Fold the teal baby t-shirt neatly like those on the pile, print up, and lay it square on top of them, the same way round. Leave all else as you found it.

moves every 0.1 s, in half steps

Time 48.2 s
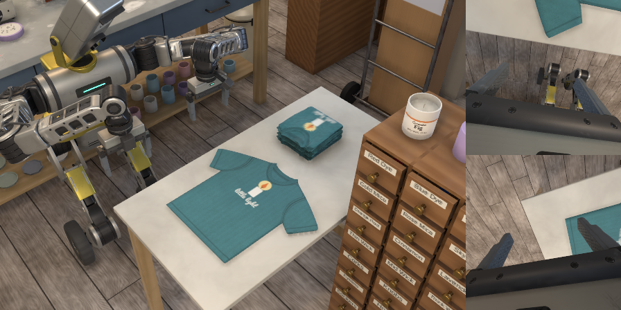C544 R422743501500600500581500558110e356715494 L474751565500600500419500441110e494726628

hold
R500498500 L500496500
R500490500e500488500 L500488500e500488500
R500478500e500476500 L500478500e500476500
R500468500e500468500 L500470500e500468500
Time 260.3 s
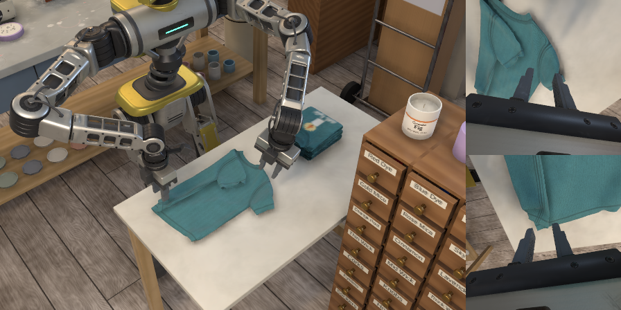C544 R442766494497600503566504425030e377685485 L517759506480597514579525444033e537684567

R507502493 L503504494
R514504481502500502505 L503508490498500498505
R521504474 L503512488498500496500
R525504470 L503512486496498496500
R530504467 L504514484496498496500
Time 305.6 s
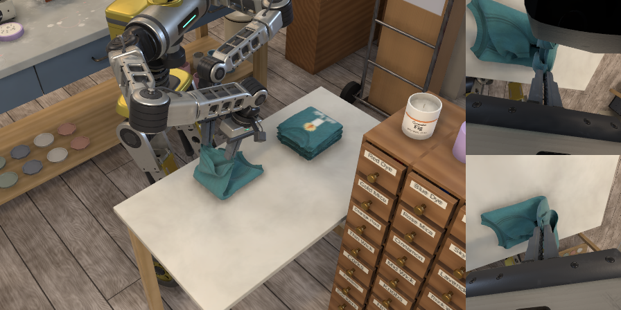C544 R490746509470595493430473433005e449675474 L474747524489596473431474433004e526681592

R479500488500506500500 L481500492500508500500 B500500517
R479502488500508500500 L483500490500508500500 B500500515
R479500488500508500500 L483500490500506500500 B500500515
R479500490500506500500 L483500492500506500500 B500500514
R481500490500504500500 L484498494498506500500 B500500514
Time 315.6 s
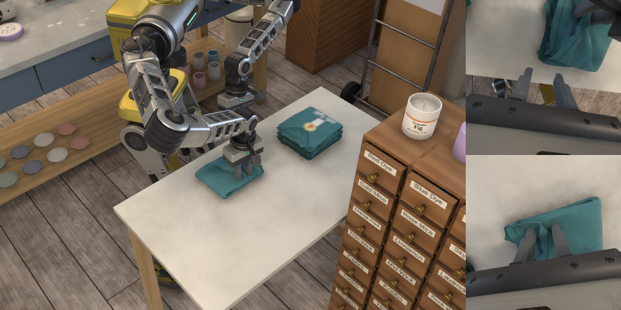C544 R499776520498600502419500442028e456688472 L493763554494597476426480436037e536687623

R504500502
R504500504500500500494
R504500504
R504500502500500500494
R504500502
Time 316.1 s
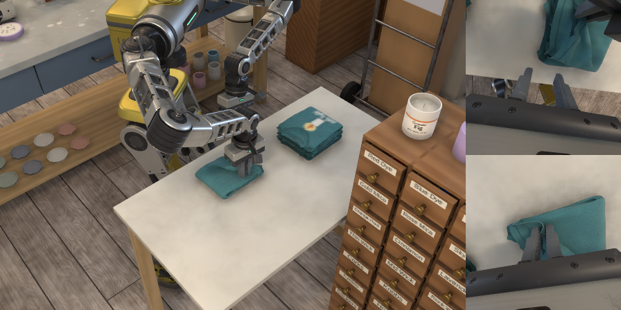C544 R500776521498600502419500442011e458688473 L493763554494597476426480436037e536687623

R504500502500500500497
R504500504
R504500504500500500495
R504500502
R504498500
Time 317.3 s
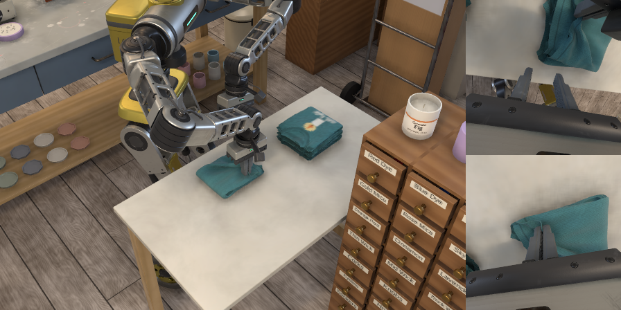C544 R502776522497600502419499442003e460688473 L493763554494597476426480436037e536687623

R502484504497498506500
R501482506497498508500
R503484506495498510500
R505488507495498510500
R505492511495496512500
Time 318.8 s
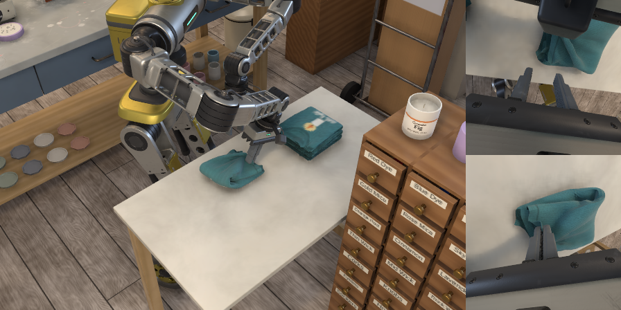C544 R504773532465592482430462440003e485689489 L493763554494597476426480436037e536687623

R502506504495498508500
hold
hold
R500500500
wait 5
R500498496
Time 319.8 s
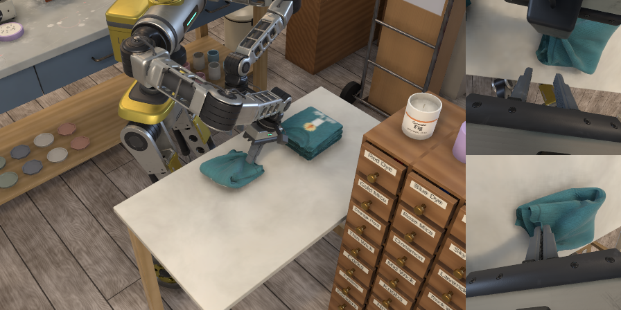C544 R505774532463591481431459440003e487690492 L493763554494597476426480436037e536687623

R499496494
R497494492
R495492489
R495494487
R493496489
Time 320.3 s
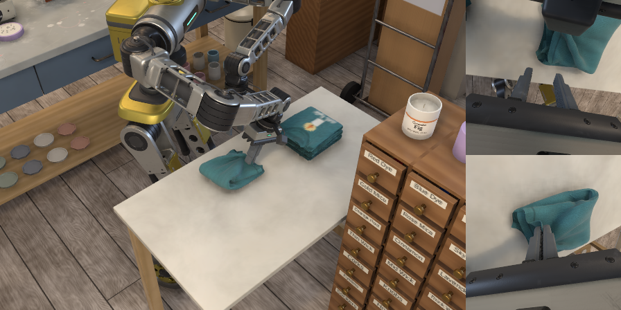C544 R504772530463591481431459440003e485689490 L493763554494597476426480436037e536687623

R493496489
R493498487500500502500
R493500485498500504500
R493500485496500504500
R493502487496500504500
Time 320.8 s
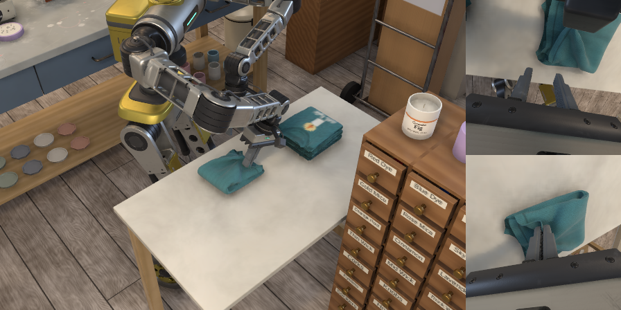C544 R502772526461590479432457441003e483688488 L493763554494597476426480436037e536687623

R493504487495500506500
R493506489
R495506491498500504500
R495508493498500504500
R496508496498500502500e507498507
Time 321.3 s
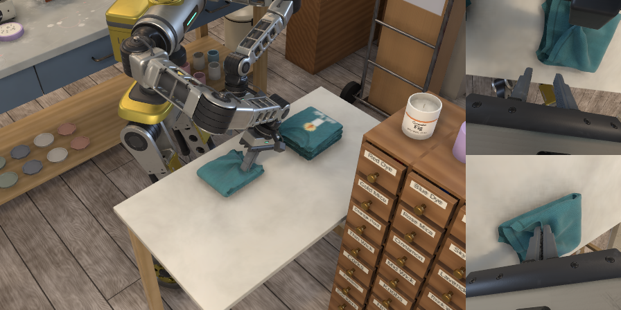C544 R500773523458588477434453442003e483689488 L493763554494597476426480436037e536687623

hold
hold
hold
hold
R500500502498500502500
R500500504
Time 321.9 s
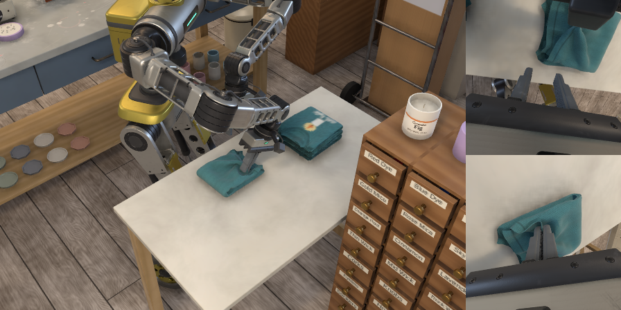C544 R500774523458587476434452442003e484689489 L493762554494597476426480436037e536687623

R501500506498500502500
R503498508498500504500
R505498511498500504500
R505498511498500504500
R503498508
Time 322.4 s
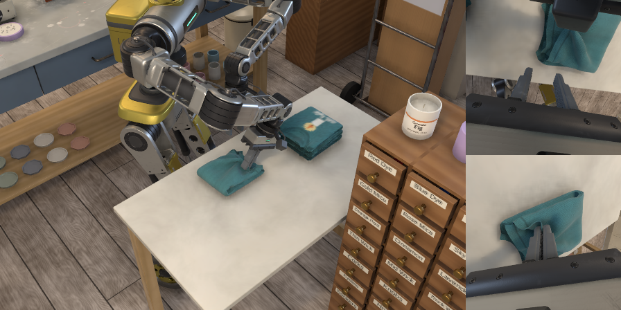C544 R501773526455585474435449443003e487689492 L493763554494597476426480436037e536687623

R503498508498500502514
R502500504498500500507
R500500502500500500500
hold
R500500500500500500507
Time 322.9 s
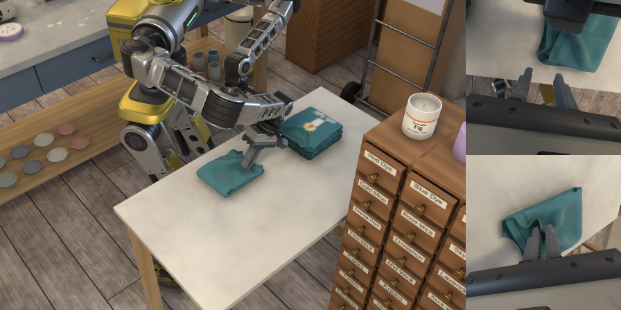C544 R501773527454585473436448444009e488689493 L493763554494597476426480436037e536687623

hold
hold
R504500502
R509498507502500498500
R511496511
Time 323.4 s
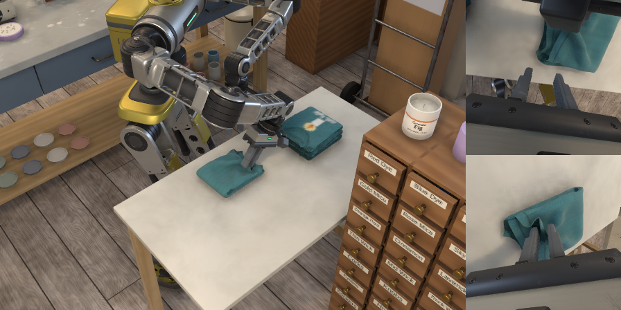C544 R502773527454585473436448444016e488689493 L493763554494597476426480436037e536687623

R511496511502500498504
R511496509
R511494509502500498500
R511492509502500496500
R511490509505500492505
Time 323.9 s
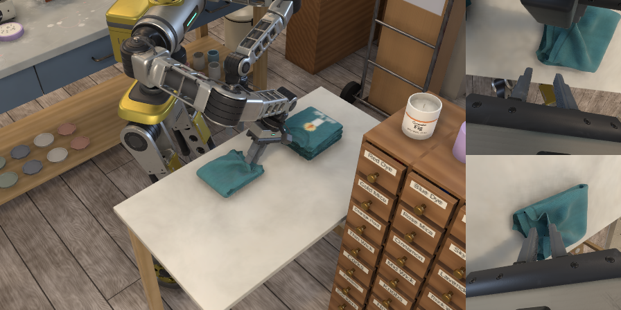C544 R505771530456587475434451443020e489689494 L493763554494597476426480436037e536687623

R513488507509500489500
R514486505514500485505
R514484503514500485500
R516482502514500485505
R518482500514500485500
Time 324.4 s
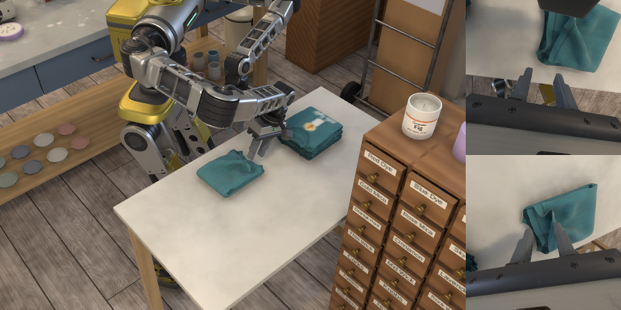C544 R509767532468594486429467438035e484686489 L493763554494597476426480436037e536687623

R516482498511500487503
R514482497511500487500
R512482499509500489500
R506490499505500492500
hold
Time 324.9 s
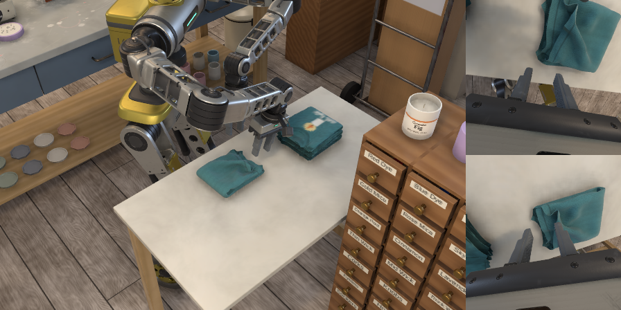C544 R512763531478597494426480436038e479683484 L493763554494597476426480436037e536687623

R500500500
hold
R500500500500500500505 L500500500500500500503
R500502498 L502502496502500500500
R500506496 L505506490504500500505
R499508494502500498500 L505508486504500498500
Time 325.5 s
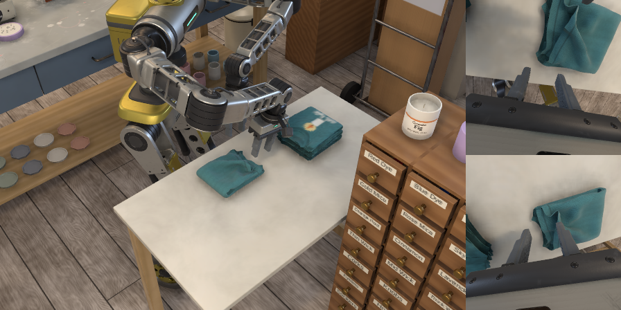C544 R513763531479598494426481435043e479684484 L494763553494597478426481435043e536687622

R498510496502500496504 L506508484504500498503
R498510496501500494500 L506508482506500501500
R498510496501500494503 L506510481506500501504
R498512496502500496500 L506514482506502499500
R498514496500500496504 L506516484506502499504
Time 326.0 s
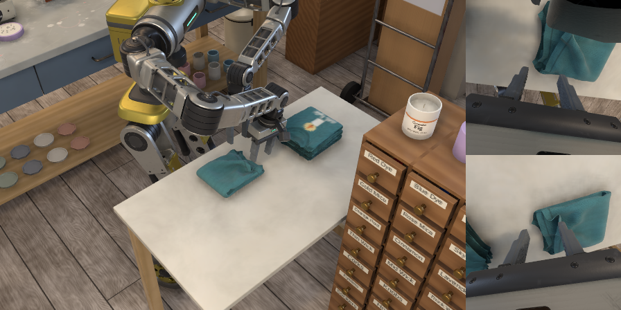C544 R512766530483599496425485435050e476685482 L496766548495598483426485435050e533689617

R500516496501500494500 L505516486506500499500
R500516496503498494504 L503516488508500499504
R500516498503498494500 L503518494508500499500
R500518500501500494500 L502518498506502501500
R500518500 L504518500
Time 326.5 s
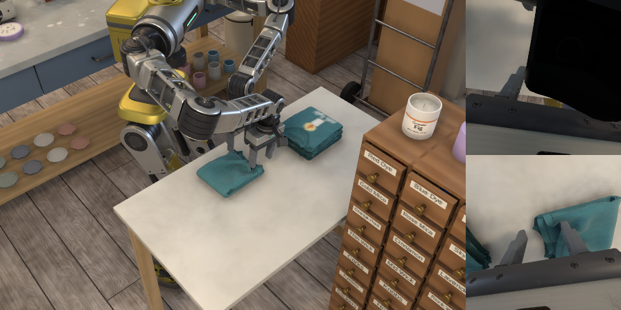C544 R512770529488599497425489434058e475687481 L496770546495599490425489434058e530692612

R500520500 L502520500502500498500
R502520500 L500520498
R502520500 L498522498
R502520500502500498500 L500522500
R500522498 L500518502
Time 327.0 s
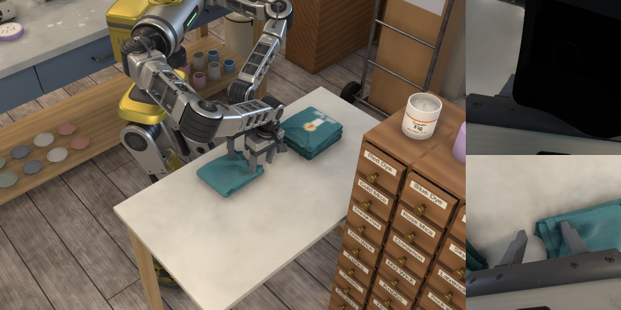C544 R513776529489599497425490435058e475690482 L497776546496600491425491434058e529695610

R500520498 L498518502
R500520500 L500518502
R500518500 L502516500
R500514500 L502514500
R500510500 L500510500
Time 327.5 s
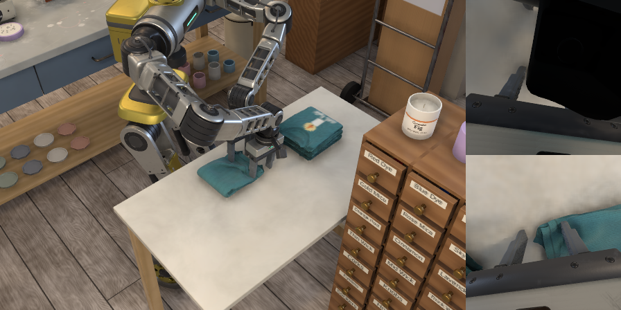C544 R513781529490599498425491434058e476693482 L497781546496599491425491434058e529698610

Re504494502
L502504500
hold
R500506500500500500503 L500504500500500500503
R498506500498500502500 L500504500500500502500
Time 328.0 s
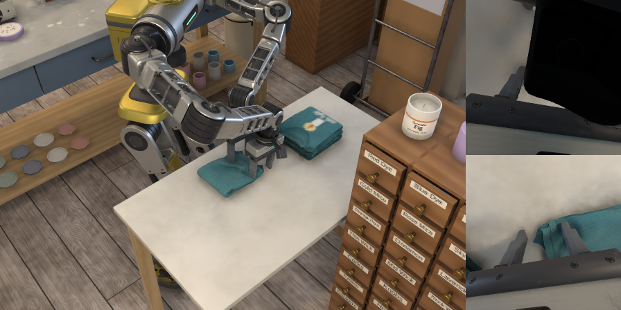C544 R513781529489599497425490435058e477692483 L497781546495599490425490435061e529698610

R498508500498500504496 L500506500498500504493
R496508498498500504500 L498504500496500504500
R496508496498500502495 L498504500498500504496
R494508495498500502500 L496506498
R493508493498500504495 L494508495500500502495
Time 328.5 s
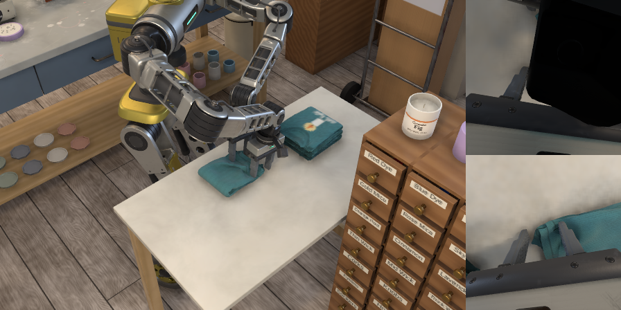C544 R512781529487599495425487435051e478692484 L496781546492599488425486435050e529699612

L494508495498500502500
R494508495498500504495 L494508495498500504495
R493508493 L492508495498500504500
R491508493498500504495 L492508495498500504495
R489508493 L491508493496500504500
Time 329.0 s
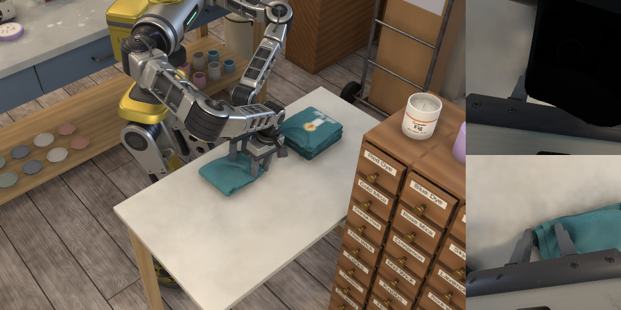C544 R511781528485599493426484435037e479692484 L496781545490599486426484435037e529699612

R490508495498502504495 L494508495496500504496
R490508495497502506500 L492508495495500506500
R492508495497500506496 L494508495497500506495
R493510493495500506500 L493508493495500506500
R493510493495500506495 L493508493495500506495
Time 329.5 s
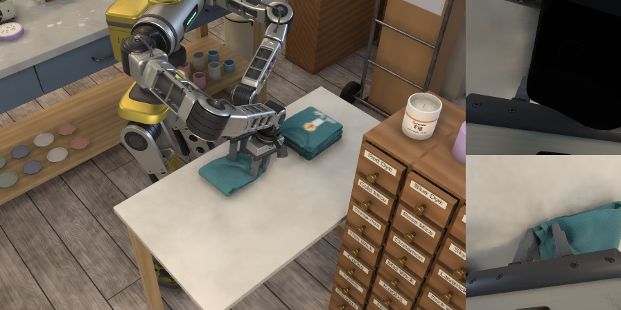C544 R511781527482598490426480436030e480692485 L495781544488598484426480435030e530700614

R491510493495500508500 L491508493493500507500
R491508493495500508494 L493508493493500507495
R489508491493500509500 L491508493493500509500
R491508491493500509494 L493506491493500509494
R491508491491502511500 L491508491491500511500
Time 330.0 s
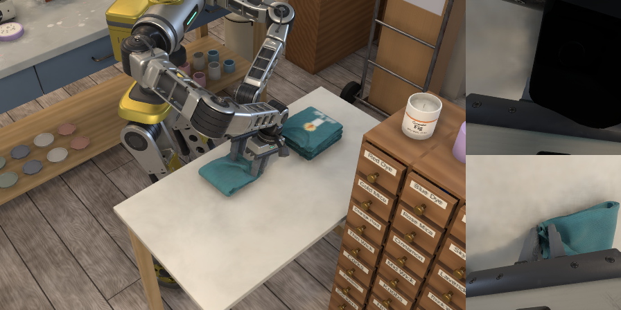C544 R510781526476596486428473436017e482692487 L494781544482596479428473436017e531702616

R491508491491500511494 L493506493489500511494
R491508491493500509500 L491506491
R489508491498500504495 L493506493498500504496
R489508491
R491506491 L494506495
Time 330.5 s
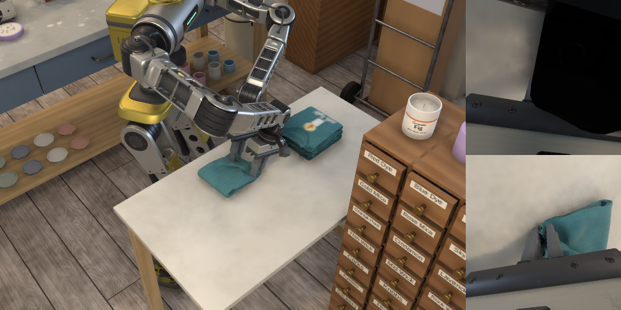C544 R508781525471594481430466438012e484692489 L493781542476594474430465438011e531704619

R495506493498500502494 L494506497500500500495
L496506498
L500508500500500500500
hold
hold
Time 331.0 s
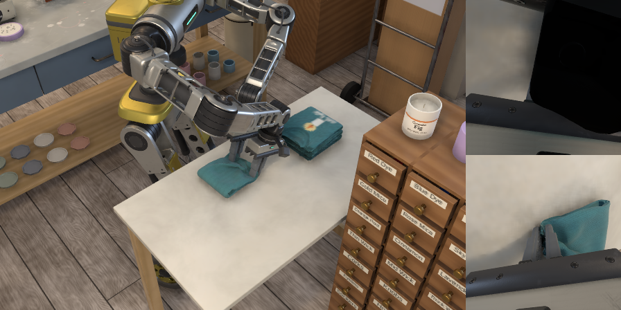C544 R508781525470593480430464438009e484692489 L492781542476593473430464438008e531704619

hold
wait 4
R498500496502500498500 L498500500
R496492496 L498492500504500498500
R496484496502500496500 L496484498504500496500
R498476498502500496500 L496478496502500496500
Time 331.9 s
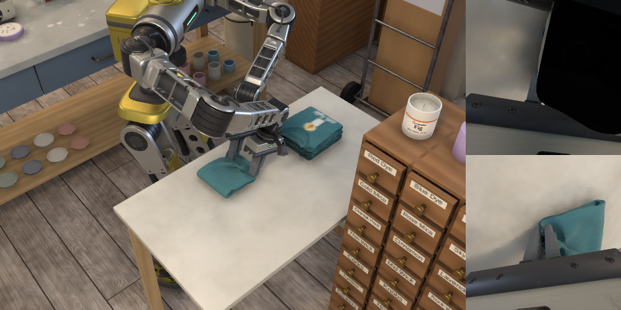C544 R507778524472594482429467438007e482691487 L491778541478594475429467438007e531703618

R498474498504502496500 L498474496504500496500
R498472498505502494500 L498472498505500494500
R498470498505500494500 L496468496505500494500
R498468498504500496500 L494466495504500496500
R498466498504500496500 L496464496505500494500
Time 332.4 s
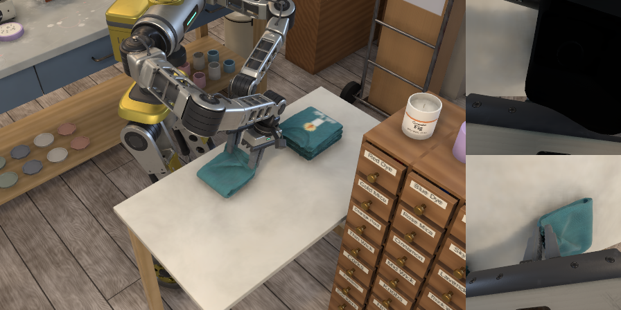C544 R506769524476596486427473437007e477686483 L491769540482596479428473436007e531697614

R498462498505500494500 L498464496505500494500
R496460498505500494500 L498462498505500494500
R496458498505500494500 L498462500507500493500
R498460498505500492500 L498460500507500493500e492462481
R500460498507500493500 L496458498507500495500
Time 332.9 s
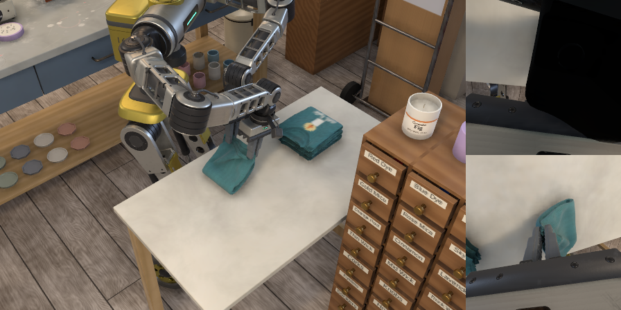C544 R506758523483598491426481436007e470681478 L490758540488598484426481435007e530688610

R500460498507500495500 L498458500507500495500
R500462498505500494500 L500460500505500492500
R500462500505500494500 L500460500505500492500
R498462502507500495500 L500462500507500495500
R498464502507500495500 L502464500507500495500
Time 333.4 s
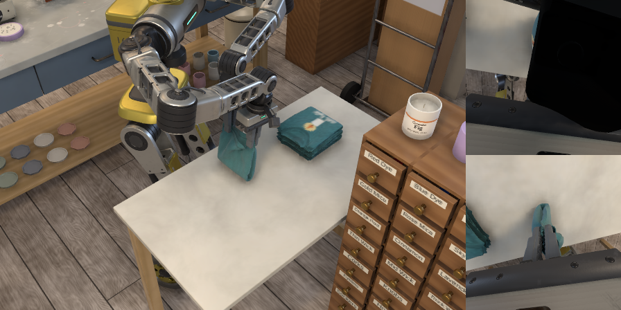C544 R506747523488599497425489435007e463677475 L490747540494599490426489434007e528679608

R498468500505500494500 L500468498505500494500
R500472498505500494500e482484496 L500470498505500494500
R500474500504500496500 L500474500
R500478500502500496500 L498478500502500496500
R500482500 L500482500502500496500
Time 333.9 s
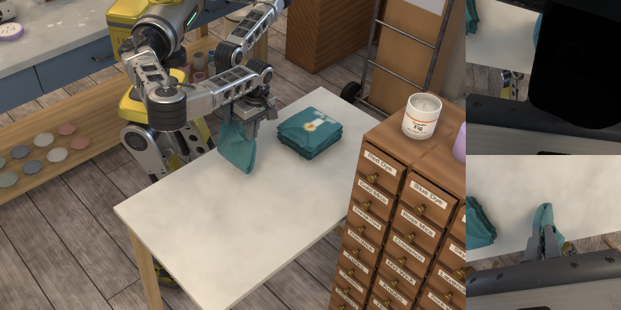C544 R505740523492600500425494434007e458674473 L490740540498600493425494434007e526674606

R500490498 L500488498
R500498500502500500500
hold
R500500500500500500500
hold
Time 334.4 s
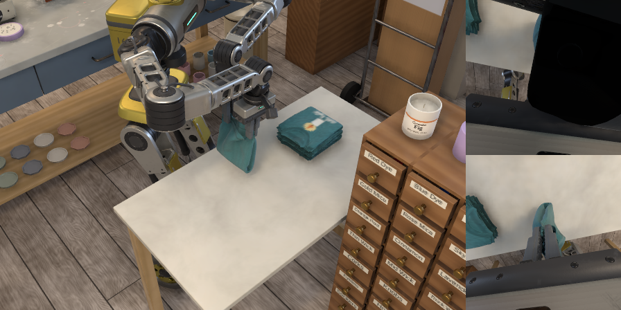C544 R505739523493600501425495434007e458673473 L490739539499600493425495434007e526673605

hold
hold
hold
hold
hold
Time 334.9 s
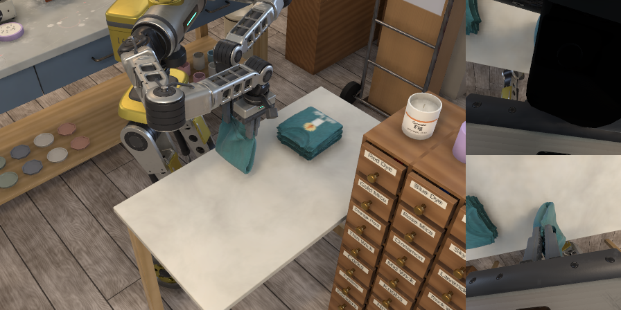C544 R505739523493600501425495434007e458673473 L490739539499600493425495434007e526673605

hold
hold
hold
hold
hold
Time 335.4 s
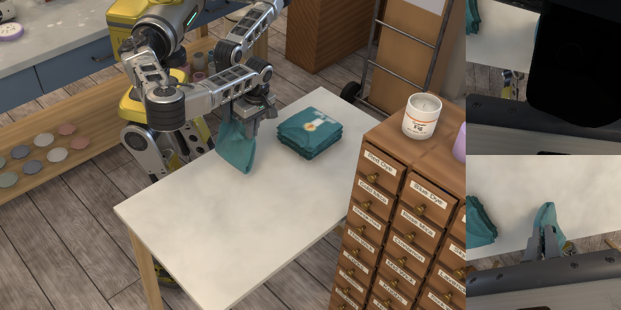C544 R505739523493600501425495434007e458673473 L490739539499600493425495434007e526673605

hold
hold
hold
R502498502 L502498502
R506494503 L506494503502500498500
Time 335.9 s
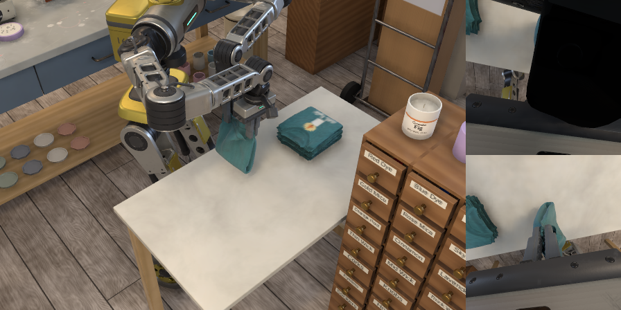C544 R506738523493600501425495434007e458673473 L490738540499600494425495434007e526673606

R510488505502500498500 L510490505
R512486505 L511486507
R516484506500500498500 L513484507500502498500
R517482508500500498500 L515482510502502498500
R519480510502500498500 L519480512502500498500
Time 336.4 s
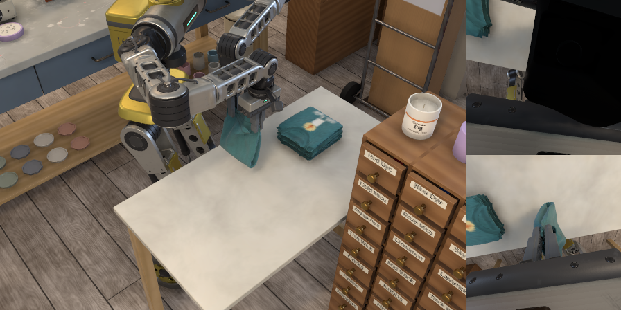C544 R509735525494600502425497434007e460672475 L494735542500600495425497434007e527671608

R523480510502500496500 L521478512502500498500
R525478513502500496500 L525478513502500496500
R526478517 L529478515502500496500
R530480519502502498500 L530482519502500498500
R534482522502502496500 L534484522504500498500
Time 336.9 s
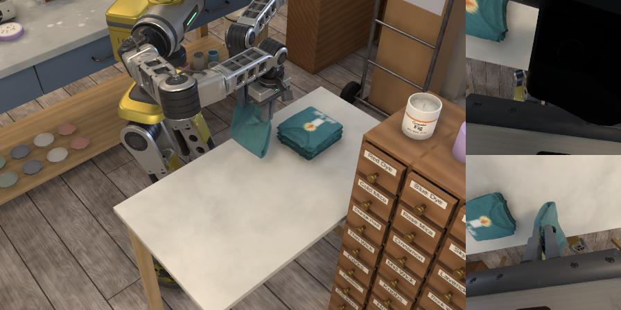C544 R517728529497600504424500435007e466669478 L502728546503600497425500434007e529668613

R534484524504500496500 L536486524504500496500
R536486524504500496500 L536488524502500496500
R542490524505500494500 L538492526505500494500
R546494525505500492500 L544494527505500494500
R546498527505500492500 L547494529505502494500
